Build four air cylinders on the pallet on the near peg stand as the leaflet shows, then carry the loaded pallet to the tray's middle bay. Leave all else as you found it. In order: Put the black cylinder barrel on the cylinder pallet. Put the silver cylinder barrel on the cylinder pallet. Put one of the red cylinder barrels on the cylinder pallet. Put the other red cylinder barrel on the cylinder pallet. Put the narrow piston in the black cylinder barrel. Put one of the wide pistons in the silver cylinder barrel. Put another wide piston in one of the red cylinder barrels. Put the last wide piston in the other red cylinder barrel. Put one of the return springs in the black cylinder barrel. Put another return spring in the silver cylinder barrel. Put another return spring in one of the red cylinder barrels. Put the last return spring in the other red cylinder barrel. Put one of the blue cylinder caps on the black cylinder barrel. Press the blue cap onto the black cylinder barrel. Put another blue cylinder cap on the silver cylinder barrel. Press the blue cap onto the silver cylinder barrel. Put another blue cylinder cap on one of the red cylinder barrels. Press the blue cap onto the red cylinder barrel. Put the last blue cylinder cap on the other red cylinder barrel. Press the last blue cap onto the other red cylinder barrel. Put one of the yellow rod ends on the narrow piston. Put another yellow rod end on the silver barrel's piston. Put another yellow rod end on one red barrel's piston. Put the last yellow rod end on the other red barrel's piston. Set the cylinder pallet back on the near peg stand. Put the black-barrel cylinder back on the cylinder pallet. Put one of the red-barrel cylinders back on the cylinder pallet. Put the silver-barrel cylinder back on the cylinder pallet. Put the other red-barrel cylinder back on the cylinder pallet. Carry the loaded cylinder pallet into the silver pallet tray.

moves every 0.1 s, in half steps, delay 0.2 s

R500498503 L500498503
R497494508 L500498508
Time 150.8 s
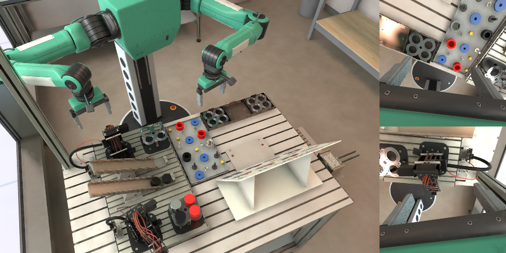C552 R407712424501600500420500440110e320674456 L520722459500600500420500440110e571684536

R491488517 L498498516e504492504
R479478531500500503500 L496498531e514474515
R467466547 L494496549e522476526
R457454562 L494494566
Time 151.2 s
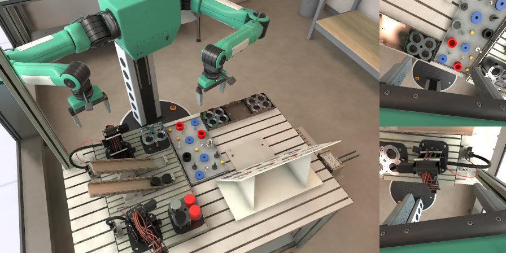C552 R405710427500600500420500440110e319676458 L519722462500600500420500440110e573681537

R453446572 L491494580
R457456562 L492498571
R472472540 L496498545
R482482525e490496512 L499500525
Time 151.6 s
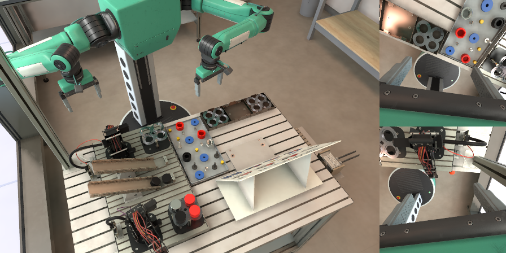C552 R395701440500600499420500440110e314685464 L517721477500600499420500440110e579680546

R487486521e487484515 L499500520
R487486524 L497498523
R487482524 L496496525
R487482524 L498496524
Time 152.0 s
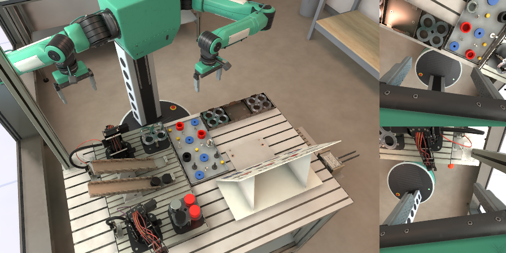C552 R391698444500600500420500440110e312684467 L517721481500600500420500440110e580680548

R487486521 L498498521
R493490513
Re495486510 L500498506
hold
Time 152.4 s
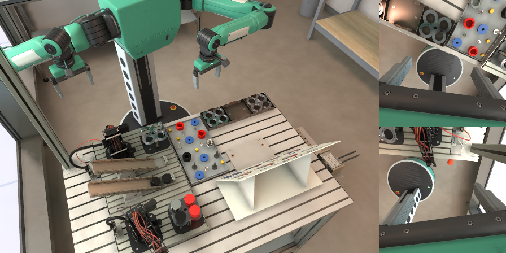C552 R389695448500600500420500440110e309682471 L516721485500600500420500440110e581680550

hold
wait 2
R500496506 L501498504
R501496507 L501498507
hold
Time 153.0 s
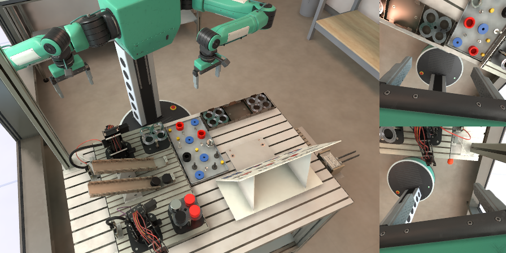C552 R389695448500600500420500440110e309681471 L516721485500600500420500440110e581680550

hold
hold
B500500498
B500500488
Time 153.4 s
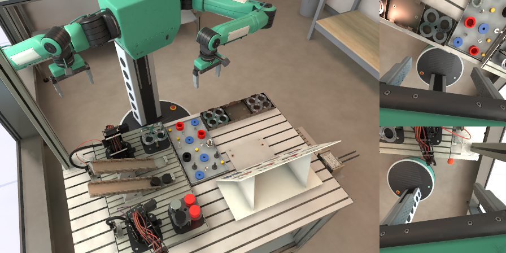C552 R389695448500600500420500440110e309681471 L516721486500600500420500440110e582680551

B500500473
B500500458
B500500445
B500500436
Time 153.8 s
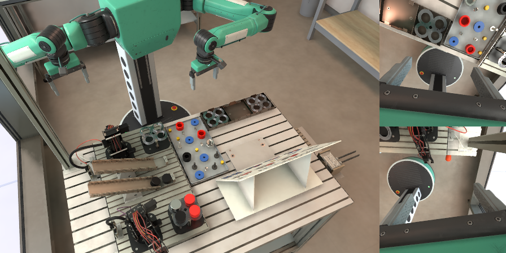C552 R380695452500600500416500446110e302681481 L509721480500600500416500446110e579680540

B500500431
B500500430
B500500433
B500500440
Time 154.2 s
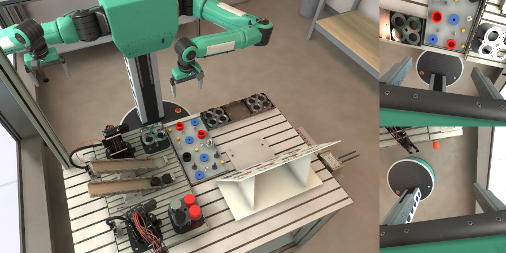C552 R356695465500600500407500464110e285681509 L488721466500600500407500464110e569680511

B500500451
B500500464
B500500480
hold
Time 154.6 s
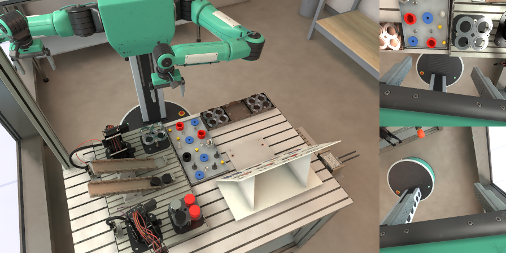C552 R340695478500600500402500478110e277681532 L472721460500600500402500478110e558680492

hold
hold
hold
hold
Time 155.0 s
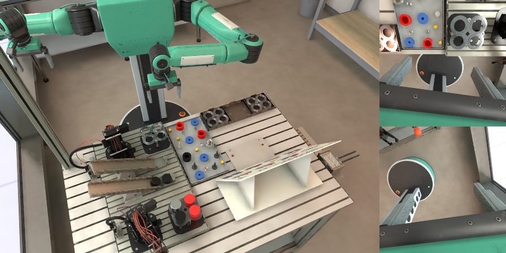C552 R339695479500600500402500479110e277681534 L471721459500600500402500479110e557680490

L506496495500498500500
L513498485500496500493
L524514470500494500500
L531532454500492500478
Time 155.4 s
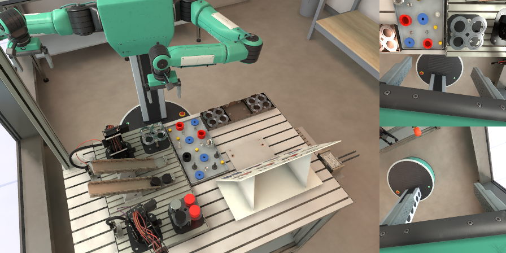C552 R339695479500600500402500479110e277681534 L471721457500600500403500478107e558680490

L538550442500492500500
L543562435499492501484
L543572435499492501500
L541574439499492499485
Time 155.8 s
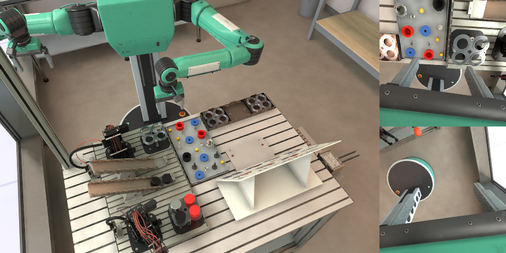C552 R339695479500600500402500479110e277681533 L478729447500600501404500473075e559684492

L537580443499492499500
L534582446497492500496
L533588450497494500500
L531590457499494501500
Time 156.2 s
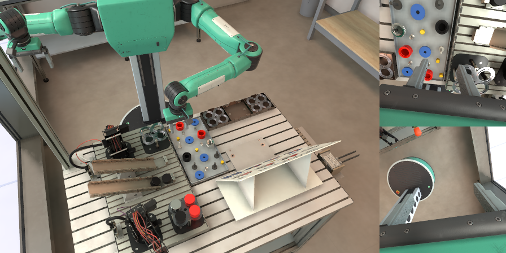C552 R339695479500600500402500479110e277681534 L487748432500600500406500466049e558693492

L522586468500494500500
L515576481499496499500
L506556492497498500500
L503534497
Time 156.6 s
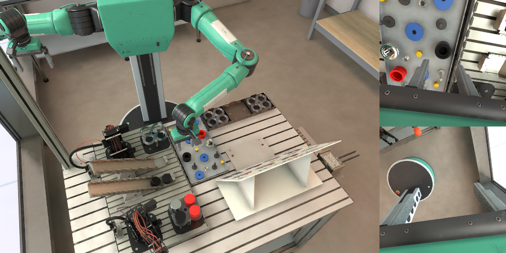C552 R339695479500600500402500479110e277681534 L492766424500600501407501463049e556701492

L501514501
hold
hold
hold
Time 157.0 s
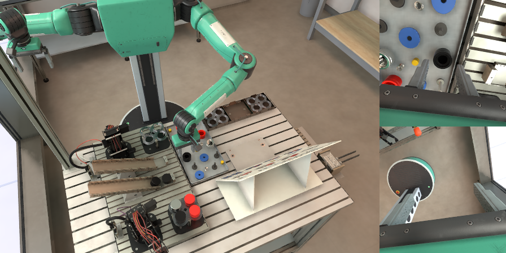C552 R339695479500600500402500479110e277681534 L492771424500600500407500462049e555704492

hold
L501498501
L500498500
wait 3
L503506503
L503516503
L503528503
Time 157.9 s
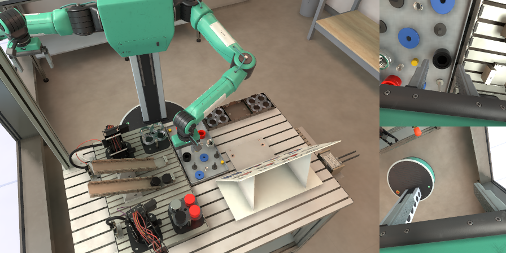C552 R339695479500600500402500479110e277681534 L492771424500600500407500462049e555704492

L501534501
L500528503
L500516503
L503508503
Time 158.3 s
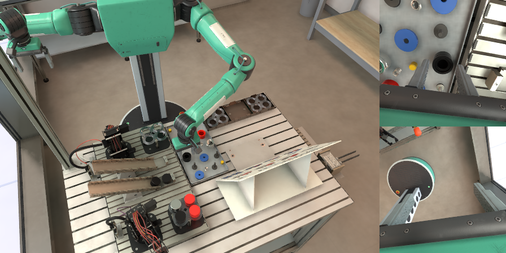C552 R339695479500600500402500479110e277681534 L492778424500600500407500462049e554707493

hold
hold
L501498501500500500479
hold
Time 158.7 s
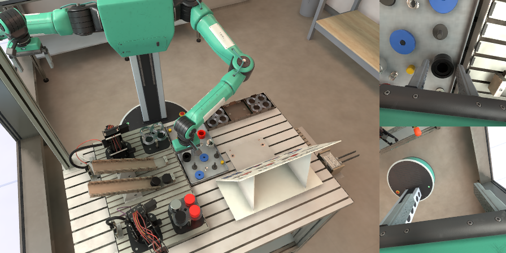C552 R339695479500600500402500479110e277681534 L492780424500600500407500462049e554707493

hold
hold
hold
hold
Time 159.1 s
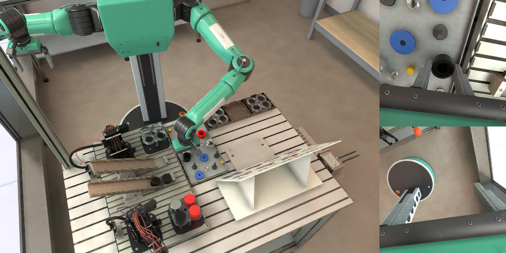C552 R339695479500600500402500479110e277681534 L492780424500600500407500462039e553707493

L500486503
L499470501
L493446504
L481424509
L461412514
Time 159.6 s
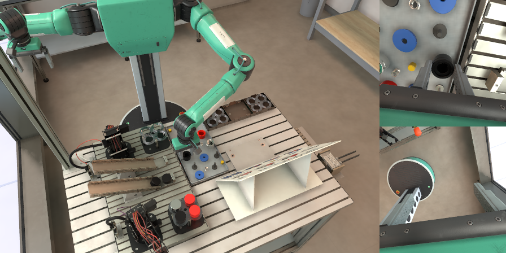C552 R339695479500600500402500479110e277681534 L492774424500600500407500462039e554705492

L443414518
L423428523
L410444527
L401464532
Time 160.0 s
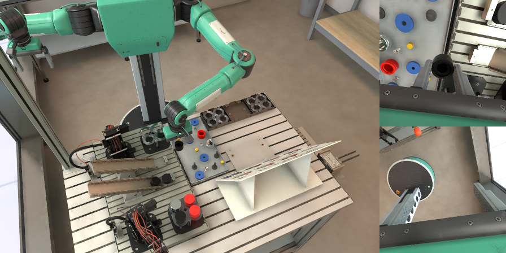C552 R339695479500600500402500479110e277681534 L480756427500600500407500462039e551697488

L400478531
L407496530
L420508526
L447516520
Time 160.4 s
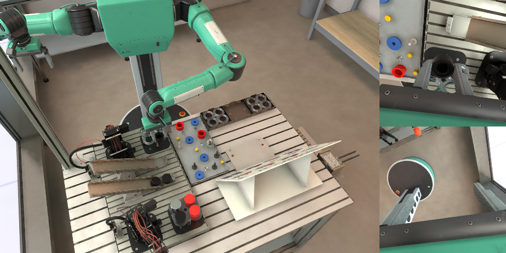C552 R339695479500600500402500479110e277681533 L458751433500600500407500462039e539696481

L473516512
L491510505
hold
hold
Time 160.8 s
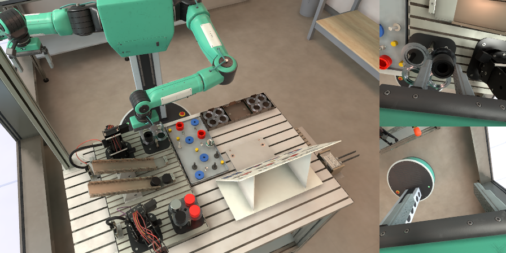C552 R339695479500600500402500479110e277681533 L450755435500600500407500462039e533698479

hold
L500498503
L501502504
L503504503
L503508503
L503508503
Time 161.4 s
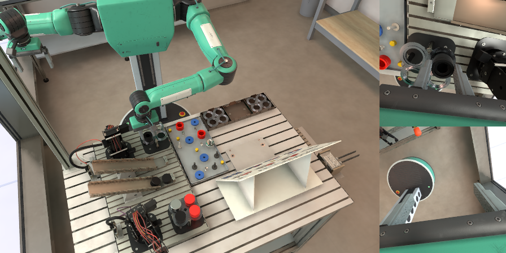C552 R339695479500600500402500479110e277681533 L450755436500600500407500462039e533699479

L503506503
L501504501
hold
hold
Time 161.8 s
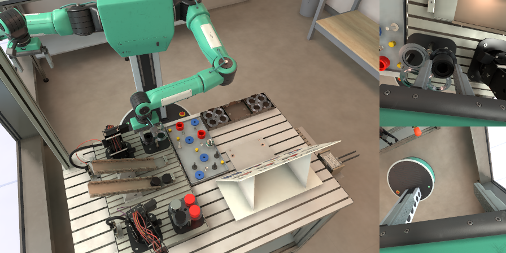C552 R339695479500600500402500479110e277681533 L450757436500600500407500462039e533699480

L501502501500500500510
L501502501500500500506
L501500504
L501488504
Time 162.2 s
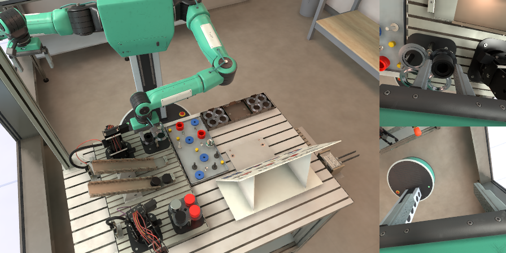C552 R339695479500600500402500479110e277681533 L450757435500600500407500462048e533700480

L503476503
L514464503500498500500
L530460505500496500500
L558470506499492501500
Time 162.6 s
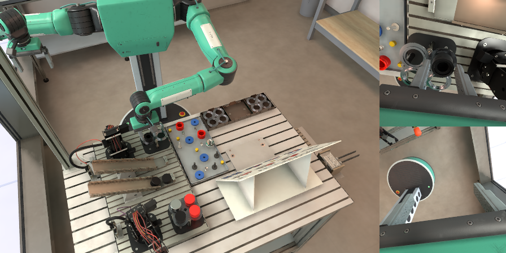C552 R339695479500600500402500479110e277681533 L451754436500600500407500462045e534698480

L586486510500492500503
L606500510500492500500
L610510509500492500500
L609518510500492500500
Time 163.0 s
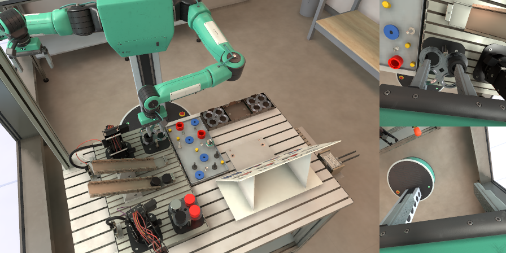C552 R339695479500600500402500479110e277681533 L465749437500600500410500457048e548695486

L607524512500492500503
L607528512500492500500
L606532510501492499500
L606538510501492499500
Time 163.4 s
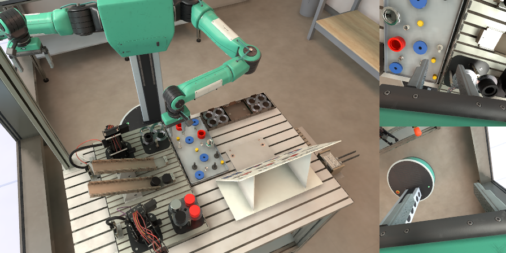C552 R339695479500600500402500479110e277681534 L488754439500600499412499452051e564697498

L603542510500492500500
L593544508500492500500
L578548509500494500500
L551540504500494500500
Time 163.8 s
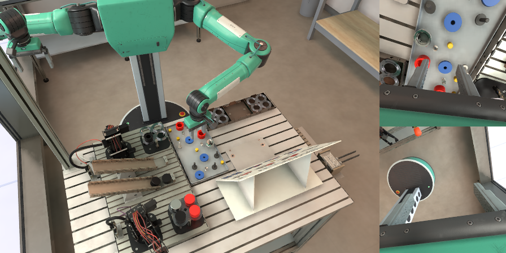C552 R339695479500600500402500479110e277681534 L510763441500600500415500447051e575699510

L525530504
L510514502499498499500
L503504503
hold
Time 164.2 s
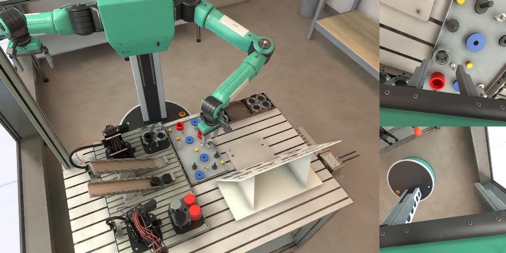C552 R339695479500600500402500479110e277681534 L520771442500600500417500444051e577702514

hold
L501508501
L501518501
L501528501
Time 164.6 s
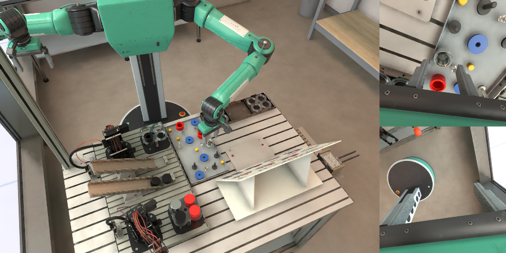C552 R339695479500600500402500479110e277681534 L520771442500600500417500444051e577702514

L500532500
L501528501
L501518501
L500508503
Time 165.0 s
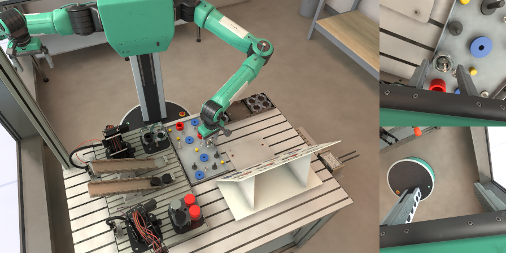C552 R339695479500600500402500479110e277681534 L520777441500600500417500444051e576705514

L500502503
hold
L503498503500500500477
hold
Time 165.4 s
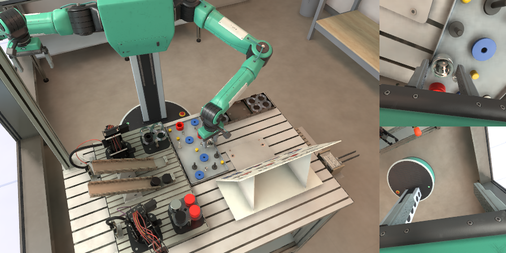C552 R339695479500600500402500479110e277681534 L520779442500600500417500444051e576705514

L501498501
hold
hold
hold
L497488503
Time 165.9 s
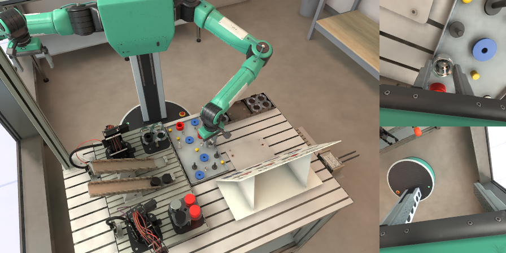C552 R339695479500600500402500479110e277681534 L520779442500600500417500444039e576705514

L491474503
L473454503
L453440506
L433432508
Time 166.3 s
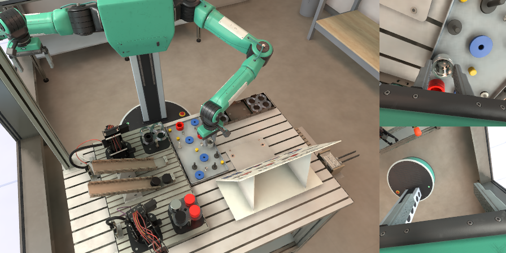C552 R339695479500600500402500479110e277681534 L518776442500600500418500443039e576704513

L418432509
L411434507
L406440509
L405444510
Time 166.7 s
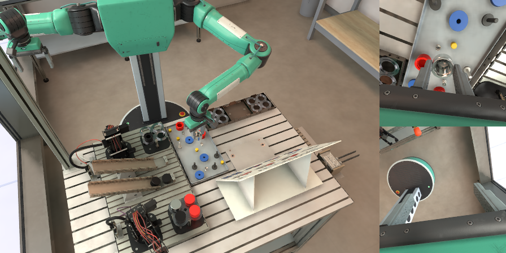C552 R339695479500600500402500479110e277681534 L500760443500600500417500444039e570700505

L402450510
L401454508
L398460511
L398466511
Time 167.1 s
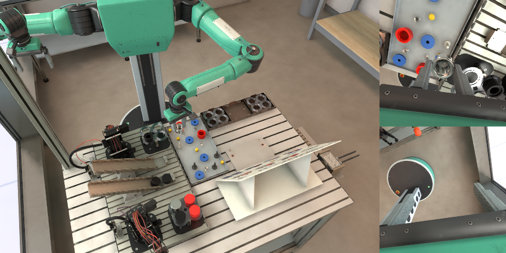C552 R339695479500600500402500479110e277681534 L479749444500600500417500444039e558697493

L396474510
L399490510
L408506510
L435530509
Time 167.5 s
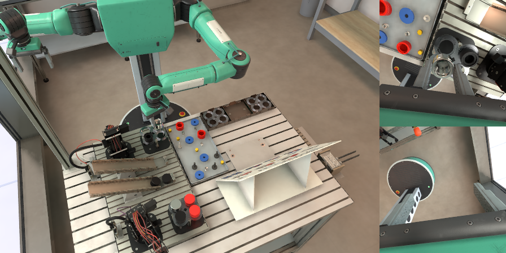C552 R339695479500600500402500479110e277681533 L456744446501600500417501444039e542695483

L460546507
L483544505
L497530503
L501516501
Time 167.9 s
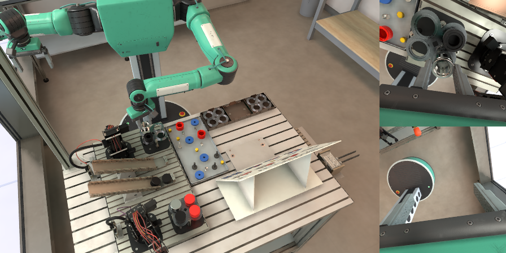C552 R339695479500600500402500479110e277681533 L446752447500600500417501444039e533700480

hold
hold
hold
hold
L503500503
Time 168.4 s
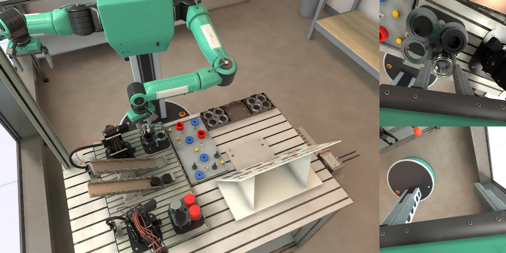C552 R339695479500600500402500479110e277681533 L446755447500600500417500444039e533701480

L501502504
L501506504
L501508501
L501508501
L501506501
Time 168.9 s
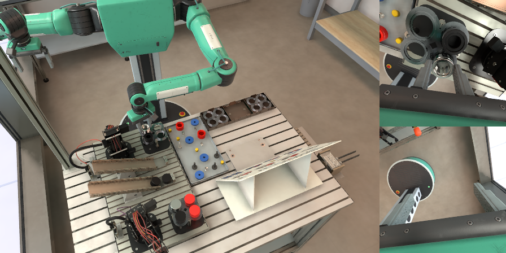C552 R339695479500600500402500479110e277681533 L446756447500600500417500444039e533702480

hold
hold
L501502501500500500510
L501502501500500500506
hold
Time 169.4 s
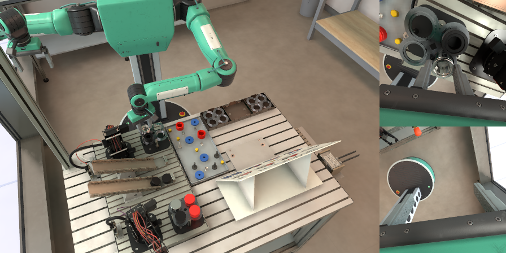C552 R339695479500600500402500479110e277681533 L446757447500600500417500444039e533702480

L501490504
L501478504
L510466507499502501500
L521460513
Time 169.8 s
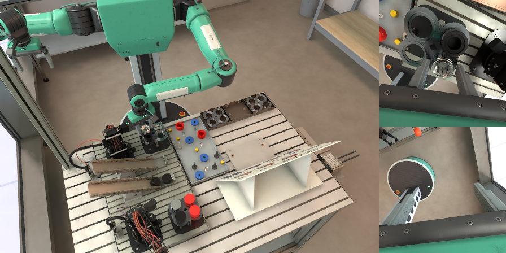C552 R339695479500600500402500479110e277681533 L446756447500600500417500444049e533701480

L543470525500502500500
L567490539500504500505
L585512549500504500500
L592530554500504500500
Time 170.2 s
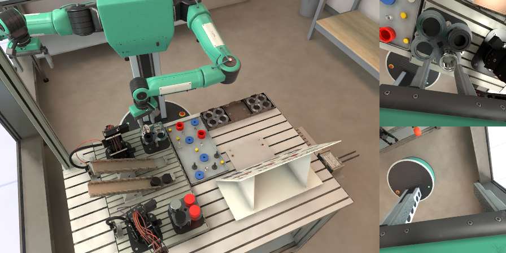C552 R339695479500600500402500479110e277681533 L452750451500600500416500445048e543698484

L592542554500504500500
L588552552501504499500
L576558546501504499500
L564560539501504499503
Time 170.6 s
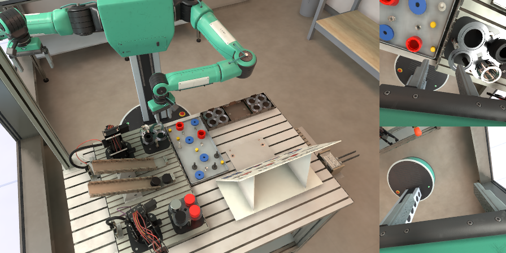C552 R339695479500600500402500479110e277681533 L471757462500600499415499448050e561702496

L544552527
L525538515500502500500
L510522507
hold
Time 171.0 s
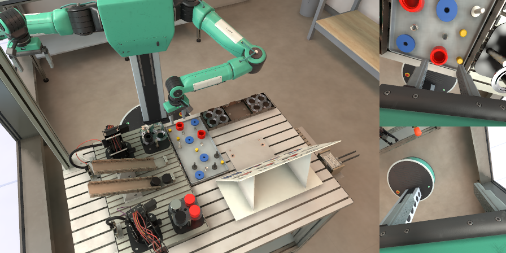C552 R339695479500600500402500479110e277681534 L483769469500600500414500450053e569706505

hold
hold
hold
hold
L500508503
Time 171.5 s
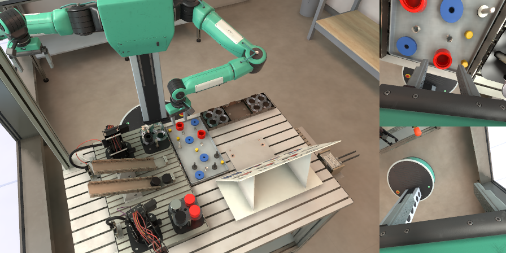C552 R339695479500600500402500479110e277681533 L484771469500600500413500450053e569707506

L500520503
L503532503
L503538503
L503532503
L500520503
